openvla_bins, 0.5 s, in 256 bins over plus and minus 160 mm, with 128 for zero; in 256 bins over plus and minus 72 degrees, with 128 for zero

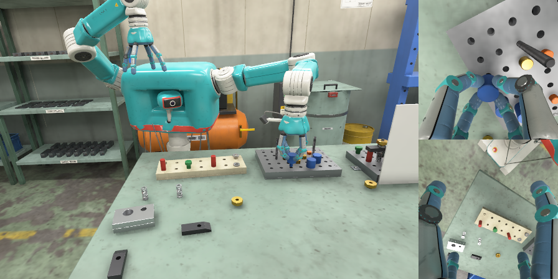R -221 -241 845, 4 93 36, 97 4 -22, 126, tips 0 -73 123, 72 0 123, 0 72 123, -72 0 123. L 250 47 754, 5 93 36, -37 -32 87, 21, tips 0 16 123, 16 0 123, 0 -18 122, -18 0 122. Base. Camera 395, -4 -93 -36

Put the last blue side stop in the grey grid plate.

128 128 128 128 128 128 255 128 128 128 128 128 128 128 128 128 128 128 128 128 131 129 128 128 128 13 128 128 128 128 128 128 128 128 128 129 128 128 128 128 128
